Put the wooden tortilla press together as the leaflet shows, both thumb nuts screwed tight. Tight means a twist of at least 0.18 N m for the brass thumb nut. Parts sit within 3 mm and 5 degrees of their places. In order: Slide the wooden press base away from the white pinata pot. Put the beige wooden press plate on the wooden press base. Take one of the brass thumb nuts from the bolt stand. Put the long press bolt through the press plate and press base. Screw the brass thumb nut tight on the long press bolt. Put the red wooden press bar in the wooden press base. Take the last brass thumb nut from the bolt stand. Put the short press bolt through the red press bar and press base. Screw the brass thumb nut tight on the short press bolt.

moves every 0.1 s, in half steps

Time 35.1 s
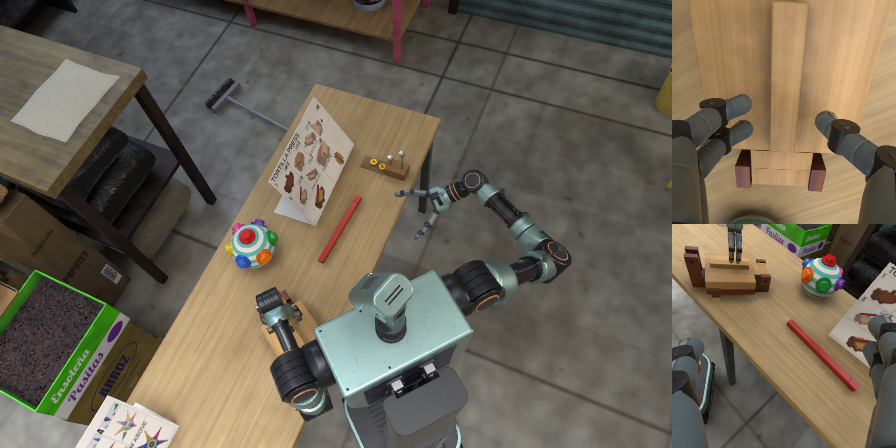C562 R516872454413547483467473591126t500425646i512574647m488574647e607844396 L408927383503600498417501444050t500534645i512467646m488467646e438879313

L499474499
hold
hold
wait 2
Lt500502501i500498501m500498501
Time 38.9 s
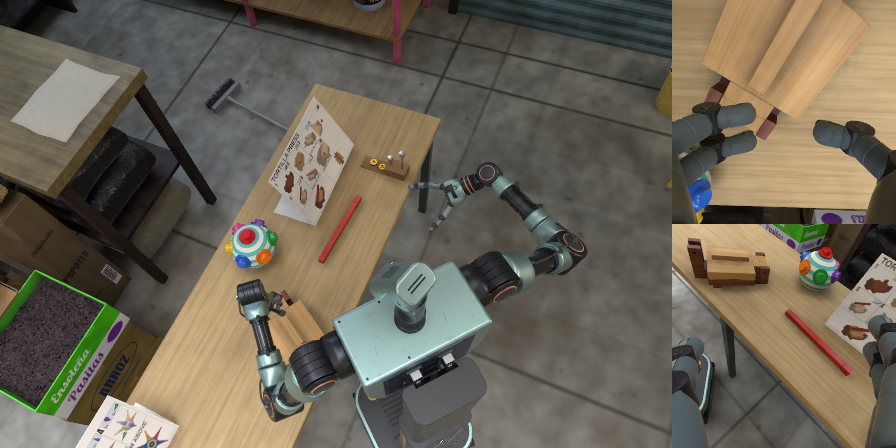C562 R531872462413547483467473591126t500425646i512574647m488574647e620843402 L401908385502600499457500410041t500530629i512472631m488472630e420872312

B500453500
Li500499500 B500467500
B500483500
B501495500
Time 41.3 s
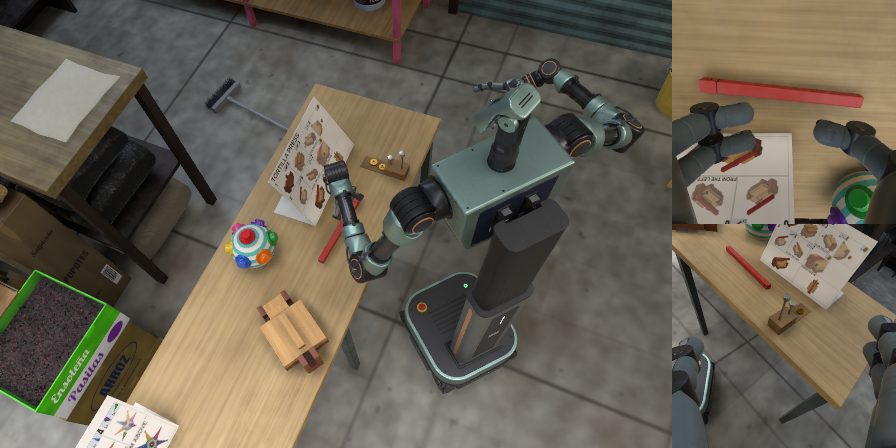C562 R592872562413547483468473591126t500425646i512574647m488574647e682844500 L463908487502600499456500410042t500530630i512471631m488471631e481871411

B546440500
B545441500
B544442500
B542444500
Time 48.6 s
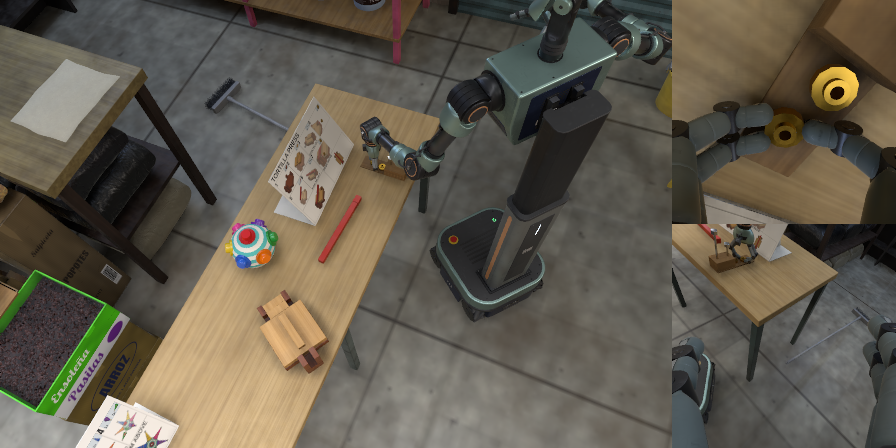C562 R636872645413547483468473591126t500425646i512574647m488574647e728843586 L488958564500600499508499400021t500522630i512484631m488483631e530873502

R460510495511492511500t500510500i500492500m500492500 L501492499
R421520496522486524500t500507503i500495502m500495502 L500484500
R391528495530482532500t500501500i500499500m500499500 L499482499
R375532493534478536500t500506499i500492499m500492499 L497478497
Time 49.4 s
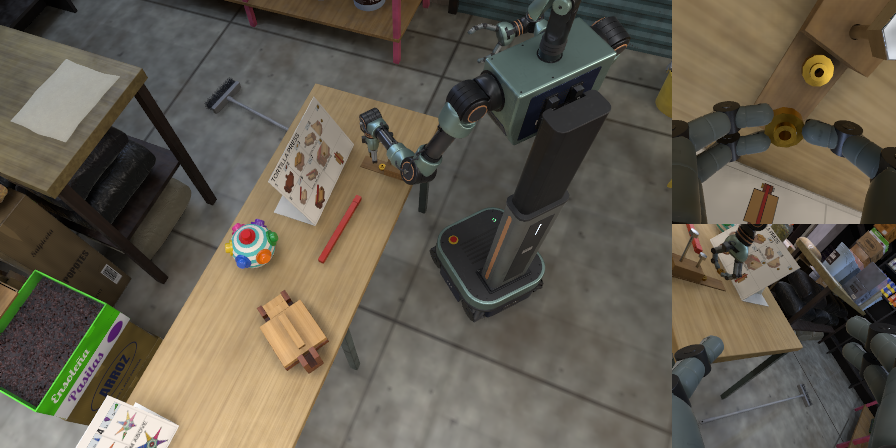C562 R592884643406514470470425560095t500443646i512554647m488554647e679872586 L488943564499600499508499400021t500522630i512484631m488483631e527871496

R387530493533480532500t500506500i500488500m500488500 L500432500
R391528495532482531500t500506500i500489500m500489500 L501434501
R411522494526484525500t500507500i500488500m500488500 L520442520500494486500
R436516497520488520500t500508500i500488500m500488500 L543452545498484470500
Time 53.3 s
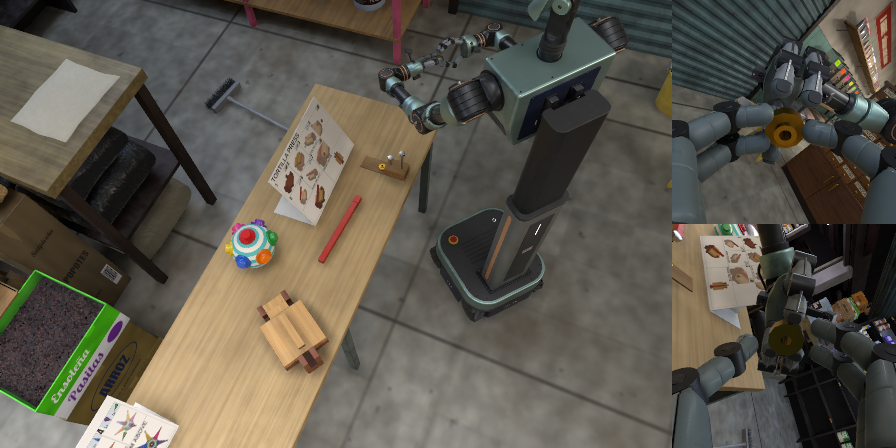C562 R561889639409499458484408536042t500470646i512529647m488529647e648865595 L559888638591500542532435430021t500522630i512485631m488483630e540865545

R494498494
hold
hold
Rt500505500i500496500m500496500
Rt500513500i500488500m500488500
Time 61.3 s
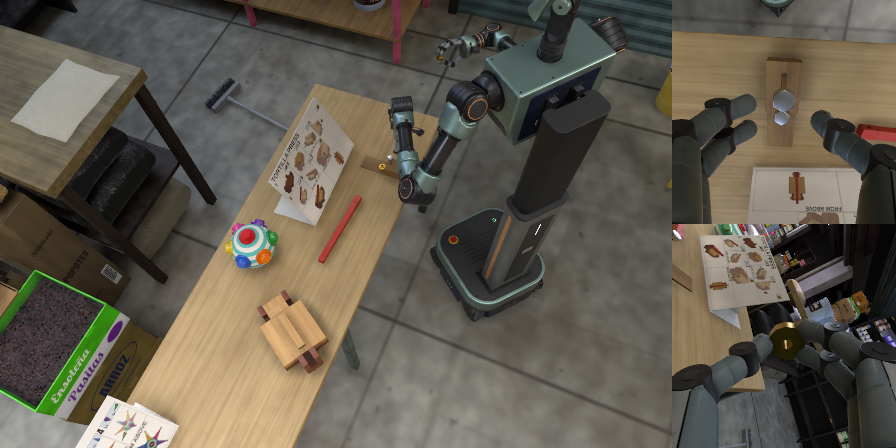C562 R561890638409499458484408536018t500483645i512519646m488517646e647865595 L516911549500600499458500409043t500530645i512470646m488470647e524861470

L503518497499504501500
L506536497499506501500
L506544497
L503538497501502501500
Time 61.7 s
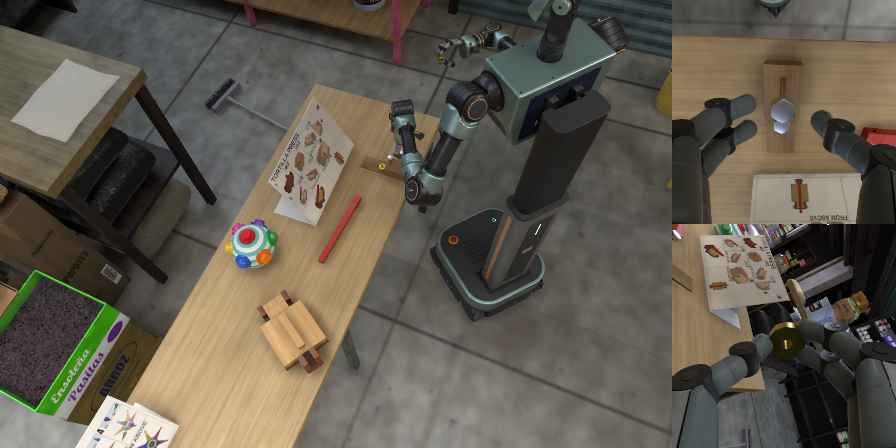C562 R561890638409500458484408536018t500483645i512519646m488517646e647865595 L517917548500600499455499411043t500530645i512470646m488470647e530865471

L501524499
hold
hold
Lt500496500i500504500m500504500
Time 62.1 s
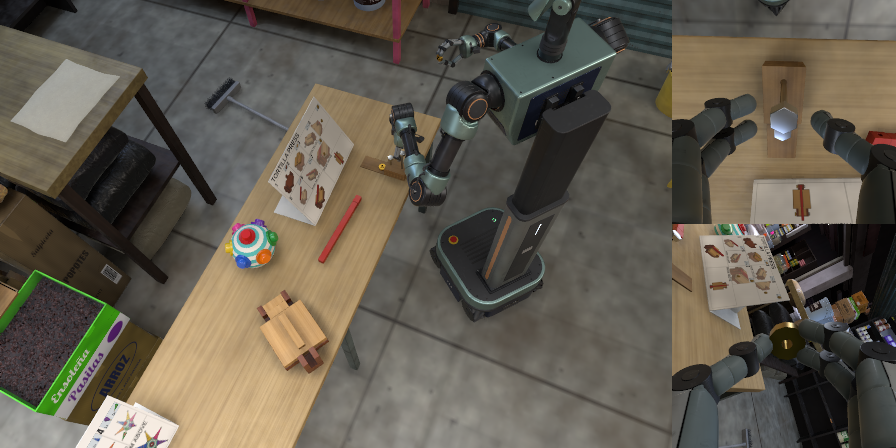C562 R561890638409499458484408536018t500483645i512519646m488517646e647865595 L517921549499600499455499411043t500530645i512470646m488470647e532866471

Lt500488500i500512500m500512500
Lt500488500m500512500
Lt500488500i500512500m500513500
Lt500497499i500502499m500503499
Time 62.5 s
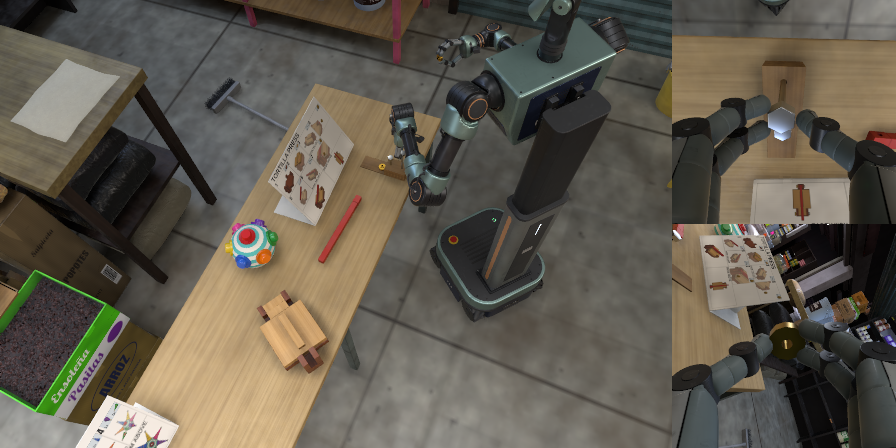C562 R561890638409499458484408536018t500483645i512519646m488517646e647865595 L517920549499600499455499411019t500518646i512482647m488483647e532866471

Lt500490496i500508497m500508497
Lt500480491i500515494m500515494
Lt500474487i500520492m500520491
hold
Li500520492m500520491
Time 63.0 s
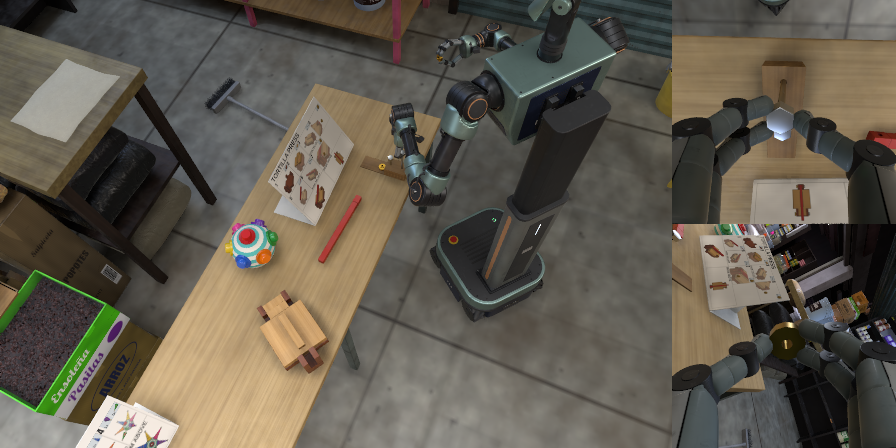C562 R561890638409499458484408536018t500483645i512519646m488517646e647865595 L516921549499600499455499411014t500515644i512484646m488484646e532866471

Lm500520492
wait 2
R527482521479500490500 L501484499
R553466543456500479500 L501470499
R573454557440500473500 L501454499
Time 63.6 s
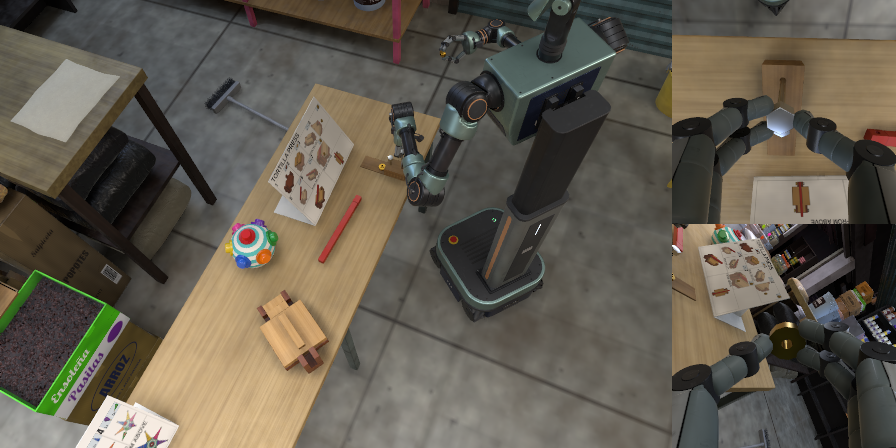C562 R566886643409500458478416549018t500483645i512519646m488517646e650864598 L516918548499600499455499411014t500515644i512484646m488484646e530865470

R577448558436500471500 L504446499
R583442558433500468500 L501440499
R581438554433500468500t500524489i500476489m500483494 L501440504499498496500
R583436550432500470500 L499444535500490477500
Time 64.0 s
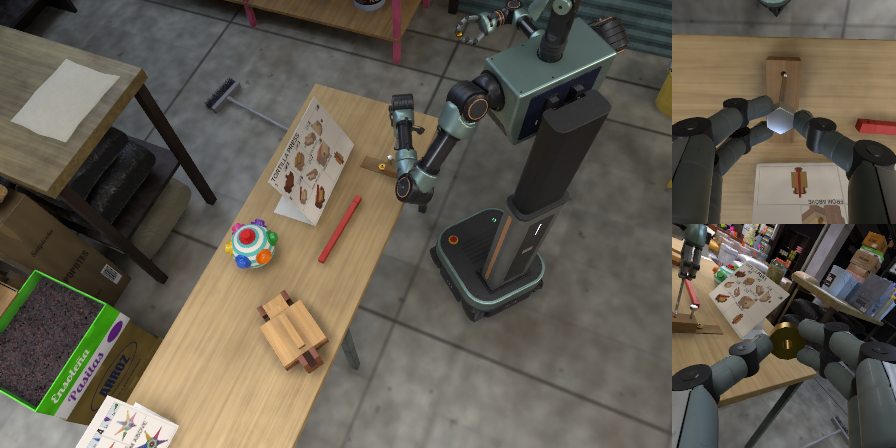C562 R582875655409500458463455581018t500483645i512519646m488517646e660861605 L517906549500600499455499410014t500515644i512484646m488484646e520859471

R581440545436500471500 L498448571499482458500
R570446537446500475500 L497444600499474441500
R550458526459500482500 L500440615499470432500
R527476512477498492500 L500438617500470431500
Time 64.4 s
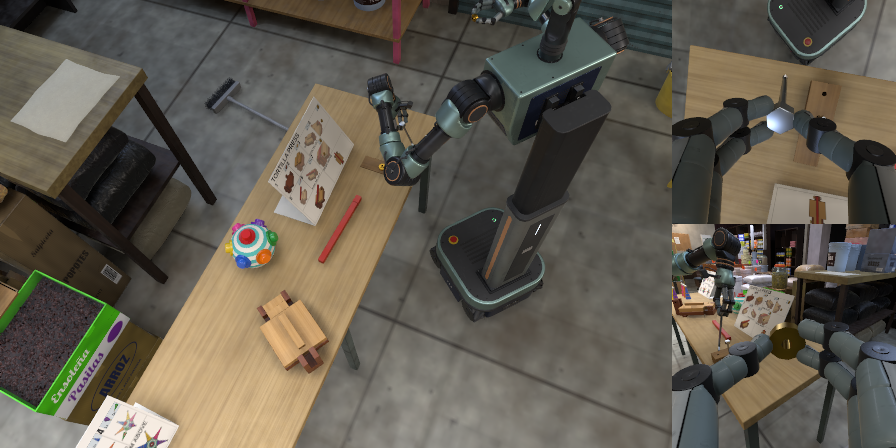C562 R596864663409500459459496591018t500483645i512519646m488517646e668857610 L517895568537593501474512404014t500515644i512484646m488484646e513862492

R513490501491498497500 L502436616502470429500
L502440610502470432500
L503440612500470431500
L504442610500470431500
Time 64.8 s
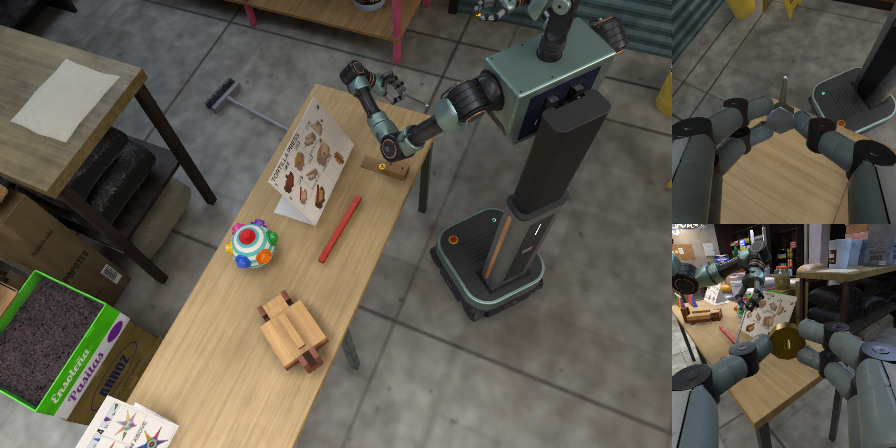C562 R598864664409500458458500591018t500483645i512519646m488517646e669856611 L518883590573567512500518402014t500515644i512484646m488484646e512861517

L506442612500468431500
L506444609499468432500
L506446606499470435500
R501496496 L506454592501474445500
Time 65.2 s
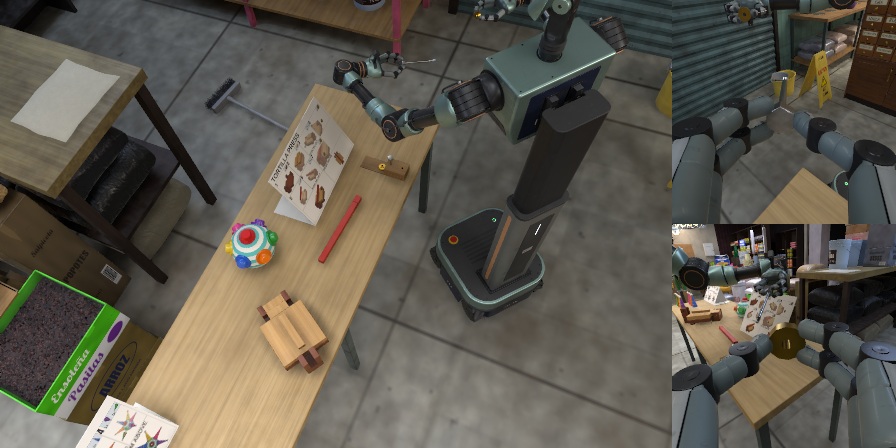C562 R598864664409500458458500591018t500483645i512519646m488517646e669856611 L519868618593518532532507405014t500515644i512484646m488484646e514856535

L505466566501480459500
L503480534500488477500
L503492508
L500496497501498499500
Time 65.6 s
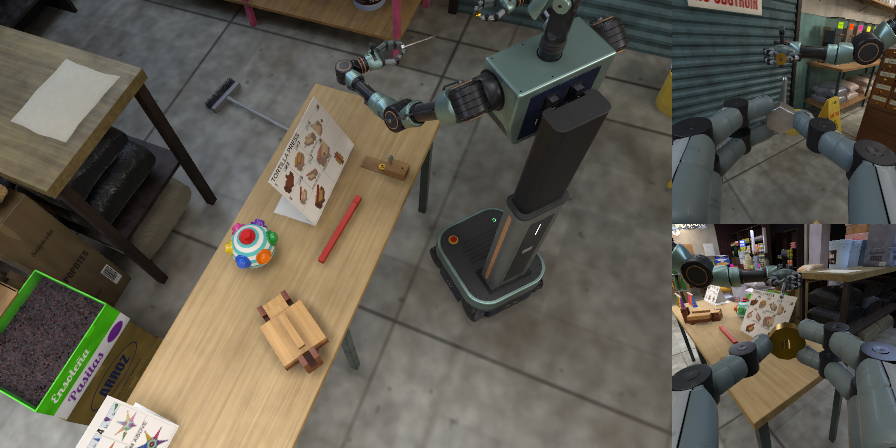C562 R598863664409500458458500591018t500483645i512519646m488517646e669856611 L520863628591501541541500409014t500515644i512484646m488484646e515854540

L501498496
hold
hold
B498502500
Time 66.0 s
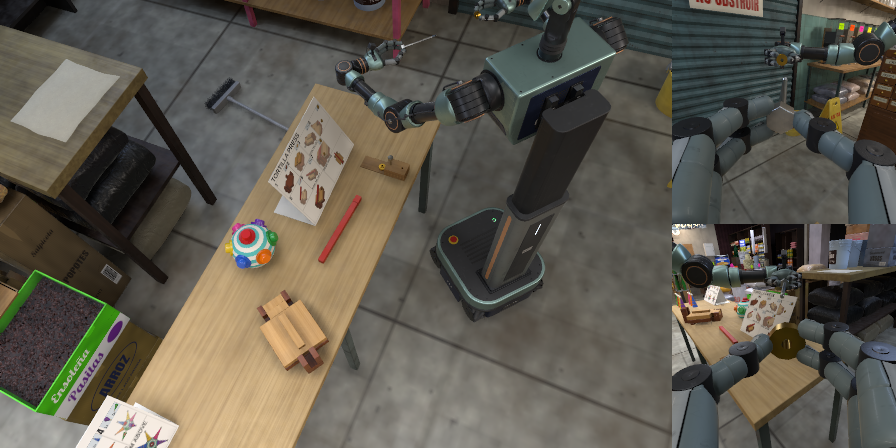C562 R598863664409500458458500591018t500483645i512519646m488517646e669856611 L520863628591500541541500409014t500515644i512484646m488484646e515855540

B495506501
B492511501
B488516501
B485521502
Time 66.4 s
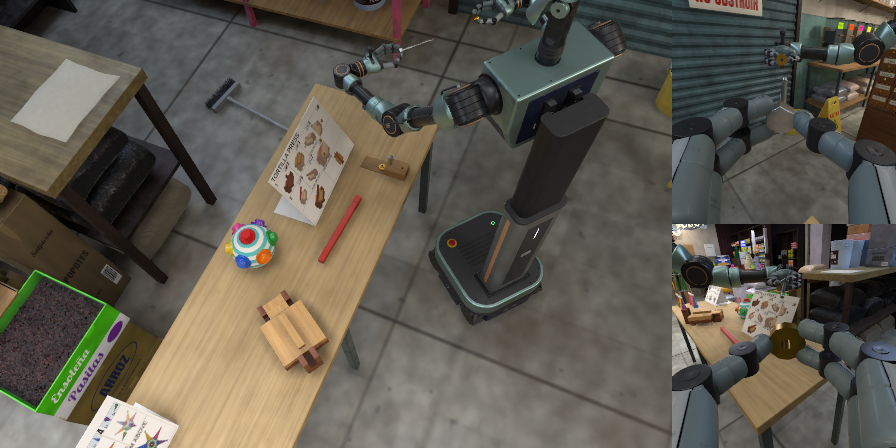C562 R595864659409500457457500591018t500483645i512519646m488517646e667856606 L517863622591500541541500409014t500515644i512484646m488484646e513855535

B481525503
B478529503
B475532503
B472537503
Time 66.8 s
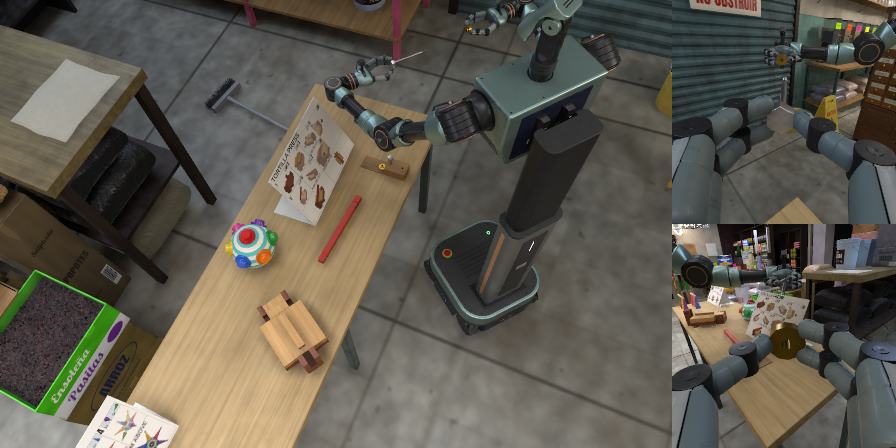C562 R586864644410500457457500590018t500483645i512519646m488517646e659856594 L508863607591500542542500409014t500515644i512484646m488484646e506855521

B470540504
B468543504
L499498496 B464547505
B462549505
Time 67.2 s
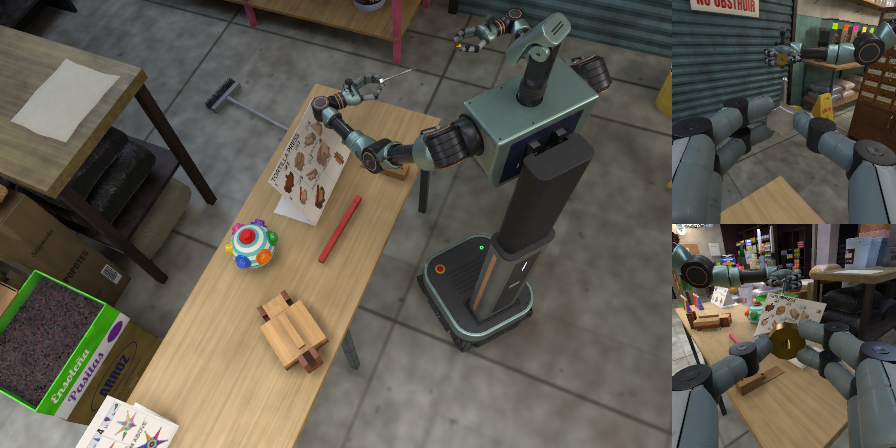C562 R573864623410500455455500590018t500483645i512519646m488517646e647856574 L496863585590500543543500410014t500515644i512484646m488484646e495855500

B460552505
B459554505
B457557505
B456558506
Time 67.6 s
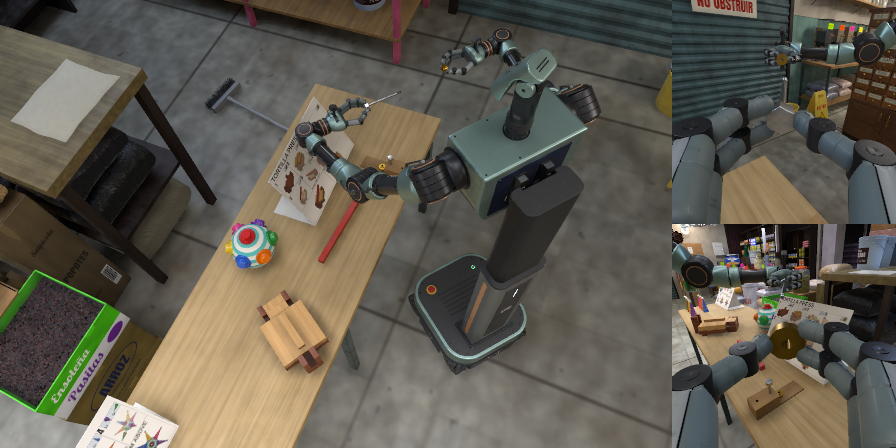C562 R558863596411500454454500589018t500483645i512519646m488517646e633856549 L482863557590500545545501410014t500515644i512484646m488484646e482855473

B454560506
B454561506
B454561506
B454560506
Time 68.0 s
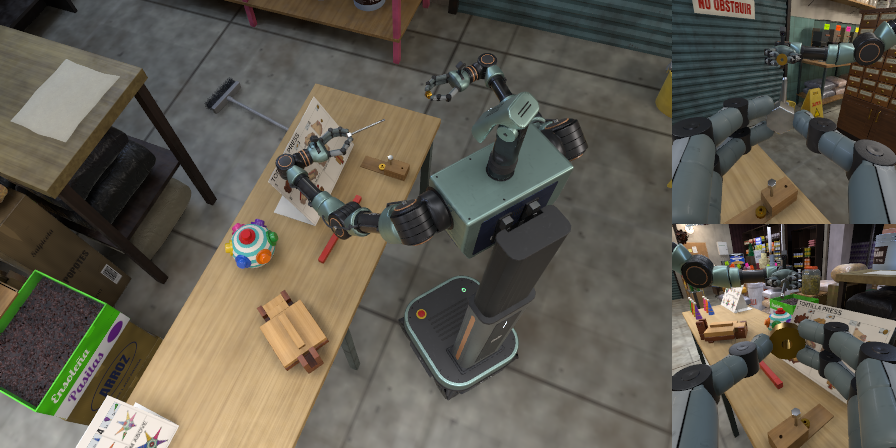C562 R541863566412500453453500588018t500483645i512519646m488517646e618856521 L465863525589500546546501411014t500515644i512484646m488484646e468855442

B453561506
B453561505
B455559505
B455559506
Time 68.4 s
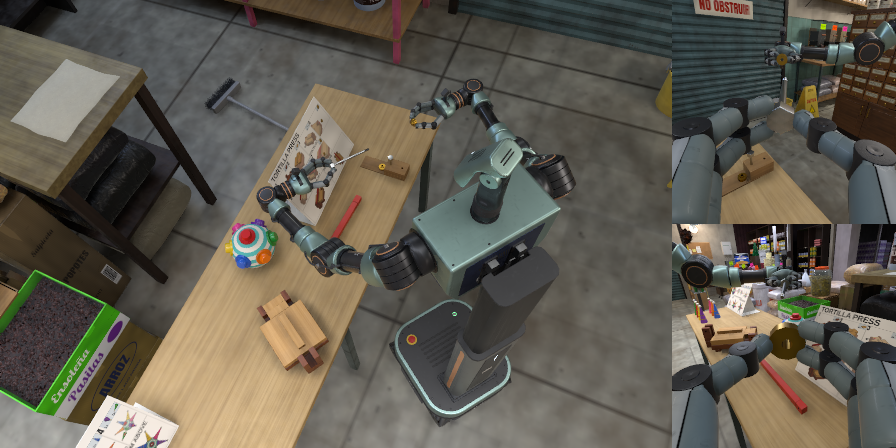C562 R526863537413500451451500587018t500483645i512519646m488517646e603856493 L451863495588500548548501412014t500515644i512484646m488484646e455854411

B456557506
B459554505
B460553505
B462551505
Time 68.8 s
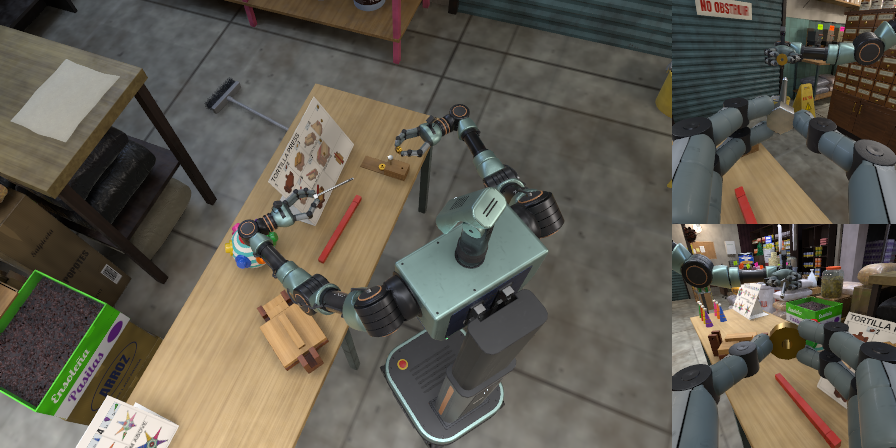C562 R512863509413500450450500587018t500483645i512519646m488517646e589856466 L438863466587500549549501413014t500515644i512484646m488484646e442854382

B464547505
B466545504
B468542504
B471539504
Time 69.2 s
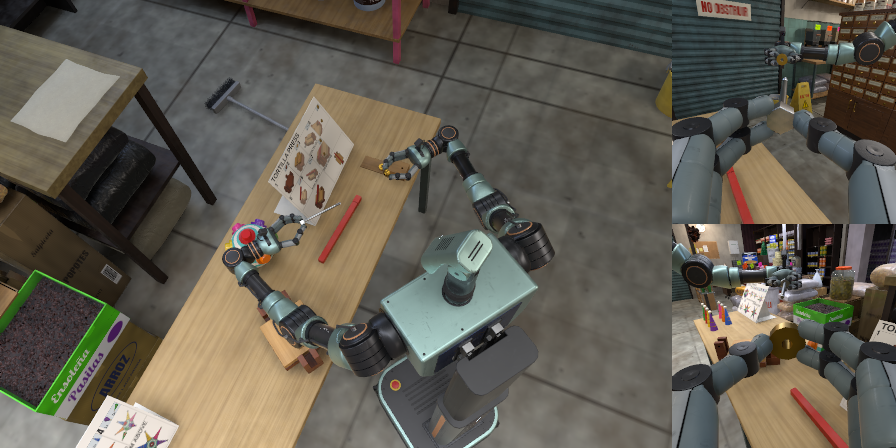C562 R501863487414500449449500586018t500483645i512519646m488517646e579856445 L427863443587500550550501413014t500515644i512484646m488484646e433854359

B473535503
B477529503
B481525503
B484522502
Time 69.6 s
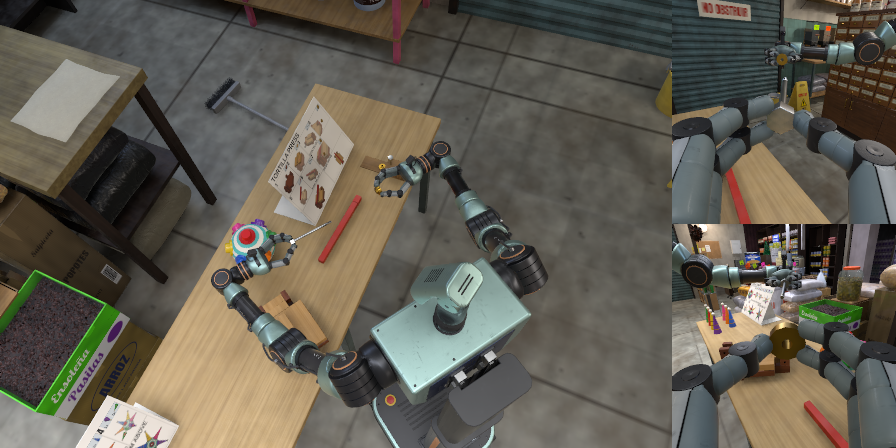C562 R494863473415500448448500585018t500483645i512519646m488517646e572856430 L421863428586500551551501414014t500515644i512484646m488484646e427854343

B487518501
B490513501
B494508501
hold
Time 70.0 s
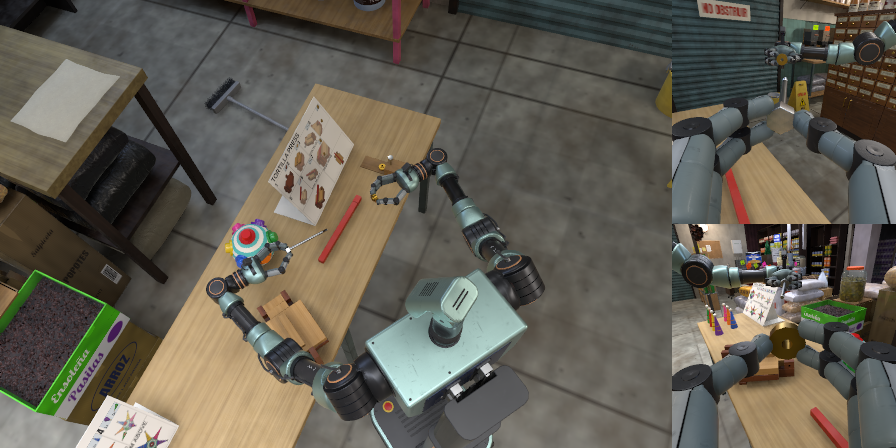C562 R491863467415500448448500585018t500483645i512519646m488517646e569856423 L418863422586500551551501414014t500515644i512484646m488484646e424854336

B499506500
B500514501
B500526502
Rt500523490m500483493 B501537502
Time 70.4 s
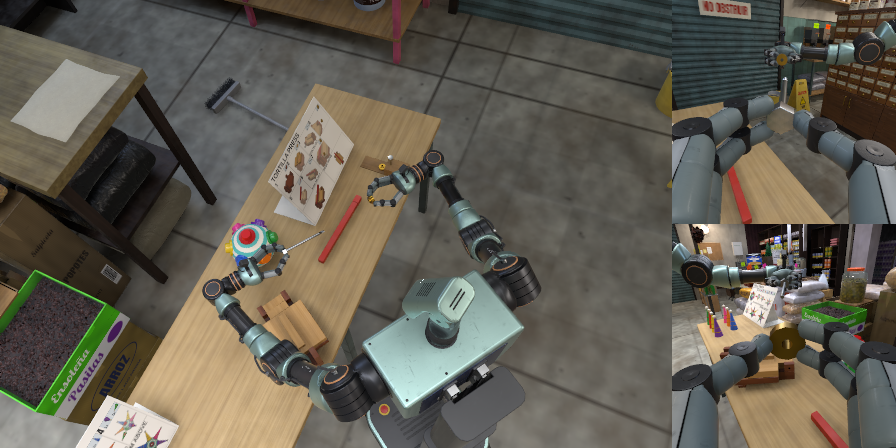C562 R487864465415499448448500585018t500483645i512519646m488517646e564856420 L414863420586501551551500414014t500515644i512484646m488484646e419854332

B501548503
B500557504
B500563504
B501565504
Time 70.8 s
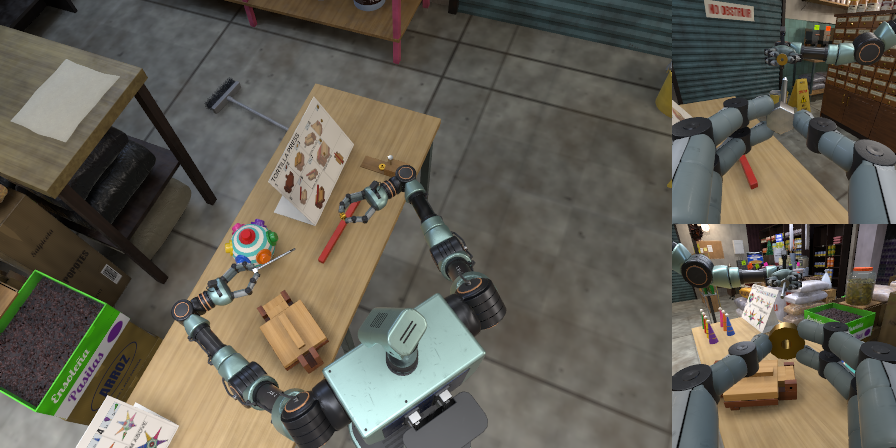C562 R465863452415500447447500585019t500482645i512519646m488517646e543856408 L393863406585500552552501415014t500515644i512484646m488484646e400854319

B501566504
B500569505
B500566504
B500562504
